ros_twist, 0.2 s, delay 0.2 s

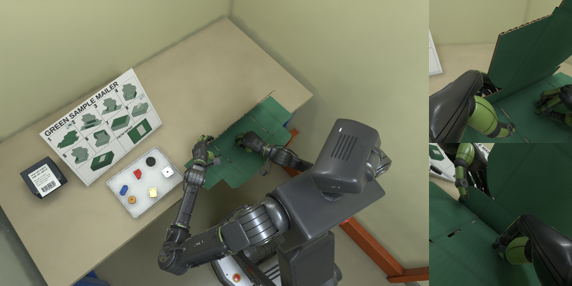R 417 -9 14, 53 26 -81, 72 37 59, 0, tips 12 48 122, 22 48 125, 4 52 126, -12 47 122, -27 49 109. L 430 105 63, 10 -73 -68, -98 3 -18, 69, tips 15 -4 124, 21 -87 126, 4 -89 125, -12 -90 122, -28 -92 108. Base. Camera -32 475 1280, 35 -28 -89, -48 -87 8

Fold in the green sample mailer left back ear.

right_twist: {linear: {x: 0.000, y: 0.000, z: 0.000}, angular: {x: 0.00, y: 0.00, z: 0.00}}
right_gripper: {position: 0.000}
right_thumb: {thumb_x: 0.000, thumb_y: 0.000, thumb_z: 0.000}
right_index: {index_x: 0.000, index_y: 0.000, index_z: 0.000}
right_middle: {middle_x: 0.000, middle_y: 0.000, middle_z: 0.000}
right_ring: {ring_x: 0.000, ring_y: 0.000, ring_z: 0.000}
right_little: {little_x: 0.000, little_y: 0.000, little_z: 0.000}
left_twist: {linear: {x: 0.052, y: 0.055, z: -0.002}, angular: {x: 0.23, y: 0.52, z: 0.27}}
left_gripper: {position: 0.069}
left_thumb: {thumb_x: 0.000, thumb_y: 0.000, thumb_z: 0.000}
left_index: {index_x: 0.000, index_y: 0.000, index_z: 0.000}
left_middle: {middle_x: 0.000, middle_y: 0.000, middle_z: 0.000}
left_ring: {ring_x: 0.000, ring_y: 0.000, ring_z: 0.000}
left_little: {little_x: 0.000, little_y: 0.000, little_z: 0.000}
cmd_vel: {linear: {x: 0.000, y: 0.000}, angular: {z: 0.00}}
